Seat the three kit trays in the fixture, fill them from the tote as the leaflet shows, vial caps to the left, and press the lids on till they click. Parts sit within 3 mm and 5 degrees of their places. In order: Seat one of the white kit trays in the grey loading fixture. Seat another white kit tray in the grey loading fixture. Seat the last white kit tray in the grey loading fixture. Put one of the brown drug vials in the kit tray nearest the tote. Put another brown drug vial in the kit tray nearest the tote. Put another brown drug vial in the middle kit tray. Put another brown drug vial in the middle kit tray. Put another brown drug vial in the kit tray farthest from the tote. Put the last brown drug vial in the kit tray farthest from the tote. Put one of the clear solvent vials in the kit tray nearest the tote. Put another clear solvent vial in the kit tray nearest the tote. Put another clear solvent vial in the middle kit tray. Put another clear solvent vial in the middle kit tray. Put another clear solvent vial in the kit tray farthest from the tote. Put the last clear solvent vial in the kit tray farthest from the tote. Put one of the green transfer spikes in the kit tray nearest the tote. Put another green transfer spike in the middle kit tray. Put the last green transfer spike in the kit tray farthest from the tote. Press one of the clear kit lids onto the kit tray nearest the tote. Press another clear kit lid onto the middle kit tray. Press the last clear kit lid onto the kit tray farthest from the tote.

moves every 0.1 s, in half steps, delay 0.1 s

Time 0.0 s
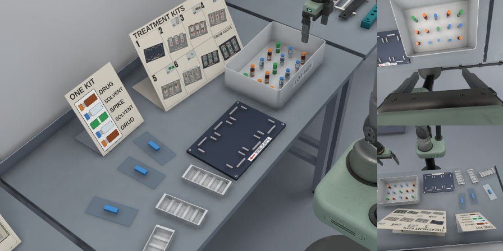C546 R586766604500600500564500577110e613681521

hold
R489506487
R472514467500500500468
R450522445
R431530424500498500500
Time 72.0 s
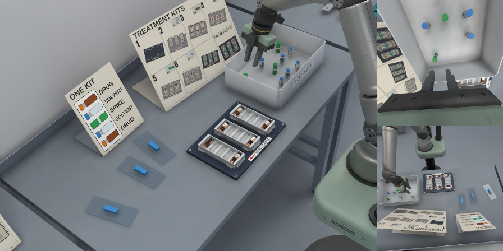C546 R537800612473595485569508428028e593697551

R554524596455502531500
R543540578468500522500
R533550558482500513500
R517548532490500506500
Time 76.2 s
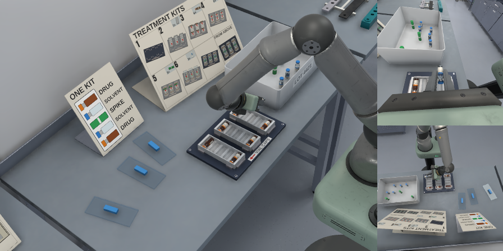C546 R539804562557562554577482439015e562699511

R498546495
R499524497
hold
hold
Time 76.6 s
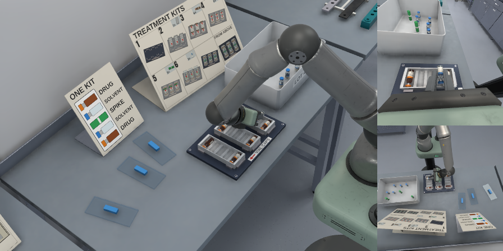C546 R539815560557562554577481439015e555705511

hold
R502506501
R502512501
R500518500
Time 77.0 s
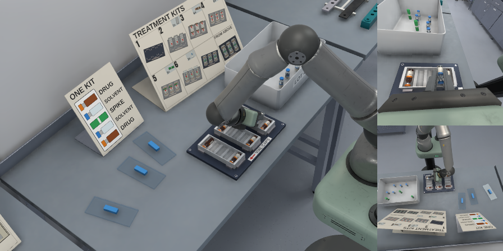C546 R539816560557562554577481439015e555705511

R500520500
R500518500
R500514500500500500510
hold
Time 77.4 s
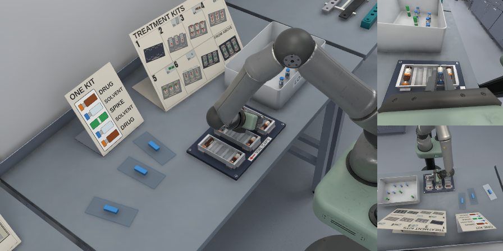C546 R539820560557562554577481439015e553707511

hold
hold
hold
hold
R501472503
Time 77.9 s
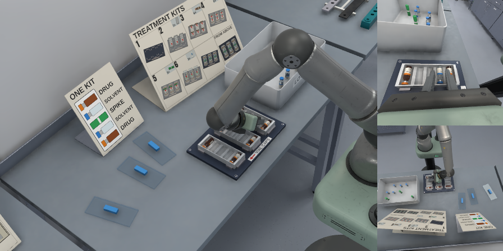C546 R539820560557562554577481439025e552708511

R505442507496500503503
R517422527483500516500
R528418551469502529500
R539434568457502539500
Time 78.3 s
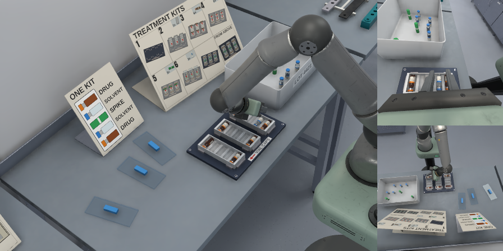C546 R541807564552571548579482441028e562699513

R543458574451500542500
R544476579451498542500
R543484583451498542500
R544492584448496543500
